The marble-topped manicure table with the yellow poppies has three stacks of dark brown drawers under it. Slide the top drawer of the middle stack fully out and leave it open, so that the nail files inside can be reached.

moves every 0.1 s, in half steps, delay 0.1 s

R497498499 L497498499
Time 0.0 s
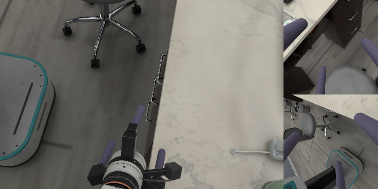C568 R510662291522566572582527450116e405581251 L494665466558552438422513438116e365669508

R497502503501502497500
R494506513501504496500
R491514527501506491500
R490520542503508486500
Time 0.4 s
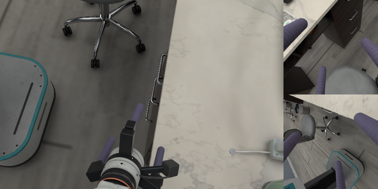C568 R509664295526565572582524448116e404579250 L494665466558552438422513438116e365669508

R489524551503512486500
R490526555503512486500
R493526558502512487500
R495526557500514489500
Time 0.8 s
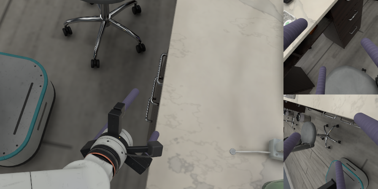C568 R508670307539560570579517441116e401579248 L493665466558552438422513438116e365669508

R498524558501514491500
R500526559499514492500
R502528559499514492500
R504526558498514494500
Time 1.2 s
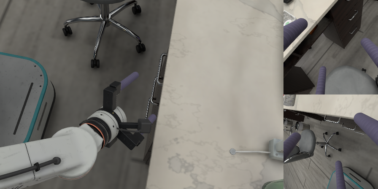C568 R508676320550558565573512433116e403583246 L494665466558552438422513438116e365669508

R505524556497514497500
R505524556497516497500
R506526557495516498500
R510526556493516498480
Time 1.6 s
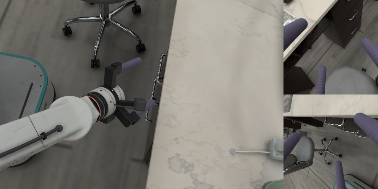C568 R510682333558559557565508425116e410590246 L494665466558552438422513438116e365669508

R513530559492516501500
R514534563490518502460
R520536565484522504500
R524540566481526507478e569514590
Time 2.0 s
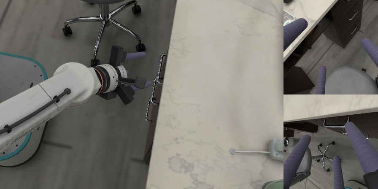C568 R514690347563565543554502416076e422595256 L494665466558552438422513438116e365669508

R521538558480524509500e560512595
R518536543479522512475e547496604
R518528532480518509500e535486607
R515524522480516509500e525490597
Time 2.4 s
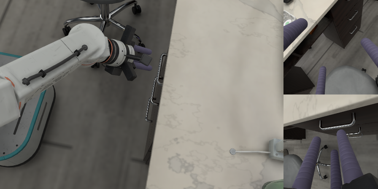C568 R519699358563575522540493409035e432595277 L494665466558552438422513438116e365668508

R514522514480516509500e520496589
R512522510478514510500
R513520506478514510500
R510520503479514512500
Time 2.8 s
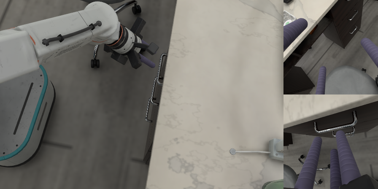C568 R522704360558582503531481407035e436595295 L494665466558552438422513438116e365669508

R508514499483512511500
R505508496488508507500
R501504496492504503500
hold
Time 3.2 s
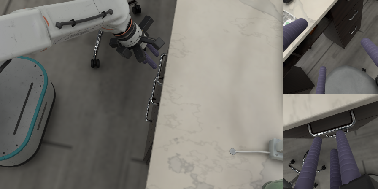C568 R524707360553585491526473407035e438598303 L494665466558552438422513438116e365669508

L497496499
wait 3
R497496499
hold
R497496497
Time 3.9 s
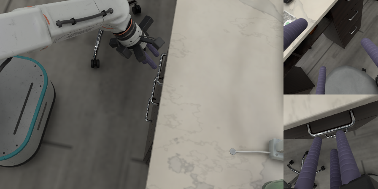C568 R524707360553584490526473407035e438598303 L494665466558552438422513438116e365669508

hold
hold
R499498498
R509502497
R521506492
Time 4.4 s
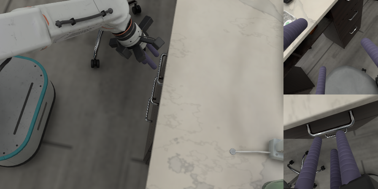C568 R524707360553584490526473407035e438598303 L494665466558552438422513438116e365669508

R526514490
R528518490
R523524492
R517524494
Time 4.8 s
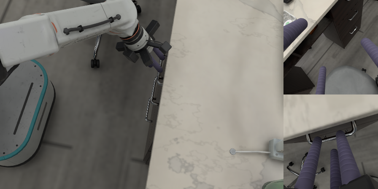C568 R530710358552585490526473407035e440604303 L494665466558552438422513438116e365669508

R511520496
R509514497
R504510499
R502504499
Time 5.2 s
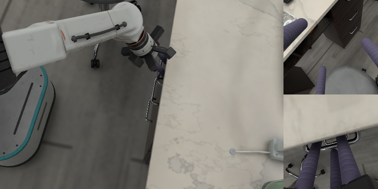C568 R533715357552585490526473407035e442608304 L494665466558552438422513438116e365669508

R499500498
hold
hold
R497498499500500500465
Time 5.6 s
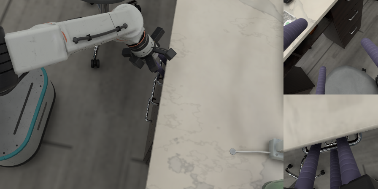C568 R533716357553584490526473407035e442608304 L494665466558552438422513438116e365669508

hold
hold
hold
hold
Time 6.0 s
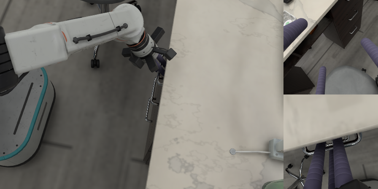C568 R533716357552585490526473407018e442608304 L494665466558552438422513438116e365669508

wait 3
R487498500
R475498503
R455498506
R438498510501498502500e489472504
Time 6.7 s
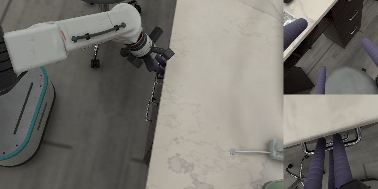C568 R530716358553584490526473407018e441605304 L494665466558552438422513438116e365669508

R419498512499498504500
R406498515
R397498516499498504500
R394498518500500506500
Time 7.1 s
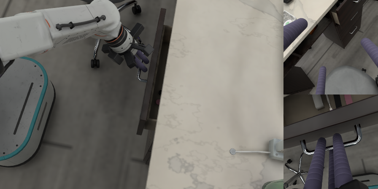C568 R512716361552585491526474407018e437596304 L494665466558552438422513438116e365669508

R391498516
R391498516500498506500e483470517
R394498518
R397498516499500504500
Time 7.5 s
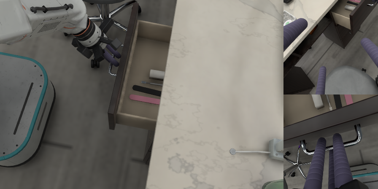C568 R489716365550586492527476407018e433589307 L494665466558552438422513438116e365669508

R404498516498500505500
R413498513
R426498512499498504500
R438498510
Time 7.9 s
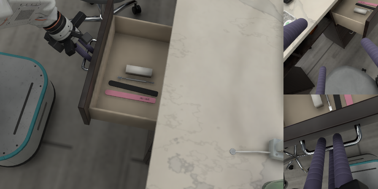C568 R469716369548587491527476407018e430586310 L494665466558552438422513438116e365669508

R451498507e495494515
R463498505e495494515
R474498503
R482498502
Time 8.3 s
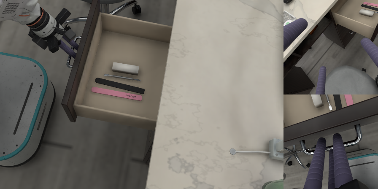C568 R460716370547588492527476407018e429584313 L494665466558552438422513438116e365669508

R487498500
hold
hold
R492498501
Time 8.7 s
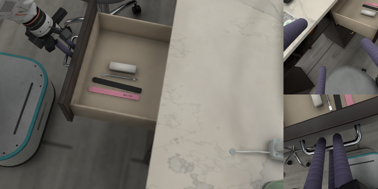C568 R459716370548588492527476407018e429584313 L494665466558552438422513438116e365669508

hold
hold
R492498501499498503520
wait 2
R492498501
R499498498500500500500
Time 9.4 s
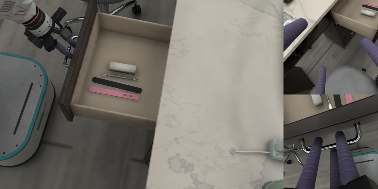C568 R458716371547588492528476407038e429584313 L493665466558552438422513438116e365669508

hold
R497494499
R494484500
R487470500
